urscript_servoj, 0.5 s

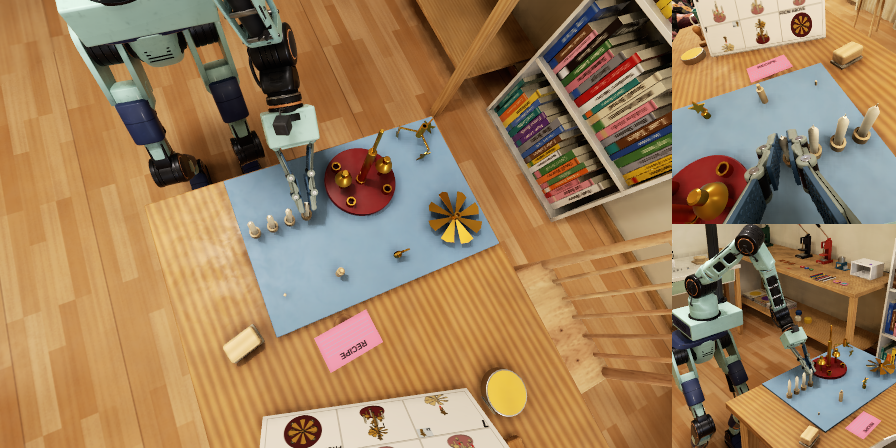R joints -15 47 25 127 50 -56 156, 528 205 86, 76 -6 -65, -7 -100 1, 11. Torso joints 345. Base. Camera 737 122 701, -22 19 -96, 36 93 10
servoj([-0.2642, 0.8231, 0.4345, 2.2224, 0.8777, -0.9819, 2.7142])
rq_move(234)
set_torso([0.345])
set_base([0.000, 0.000, 0.0000])

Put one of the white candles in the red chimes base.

servoj([-0.2618, 0.6867, 0.4633, 2.2100, 1.0210, -0.8951, 2.5894])
rq_move(255)
